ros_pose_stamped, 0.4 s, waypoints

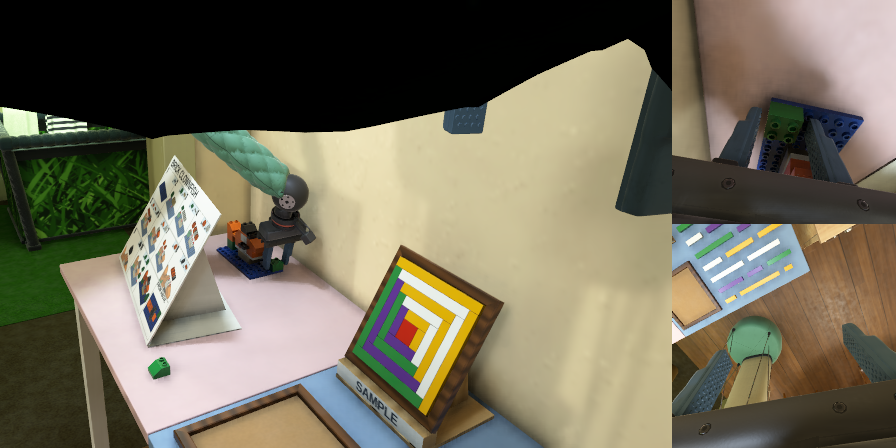R 599 -434 618, 0 0 -100, 0 -100 0, 110. L 783 627 28, -7 25 -96, -97 -26 0, 44. Base. Camera 423 -633 672, 35 86 -38, 93 -35 6
right_pose: {position: {x: 0.5992, y: -0.4343, z: 0.6177}, orientation: {x: -1.000, y: 0.000, z: 0.001, w: 0.000}}
right_gripper: {position: 0.1100}
left_pose: {position: {x: 0.7829, y: 0.6275, z: 0.0283}, orientation: {x: -0.786, y: 0.604, z: 0.106, w: 0.080}}
left_gripper: {position: 0.0443}
base: {forward: 0.0000, left: 0.0000, turn_left: 0.000}

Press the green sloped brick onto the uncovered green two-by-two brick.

right_pose: {position: {x: 0.5989, y: -0.4338, z: 0.6178}, orientation: {x: -1.000, y: 0.000, z: 0.001, w: 0.000}}
left_pose: {position: {x: 0.7741, y: 0.5993, z: 0.0509}, orientation: {x: -0.803, y: 0.582, z: 0.102, w: 0.075}}
left_gripper: {position: 0.0473}
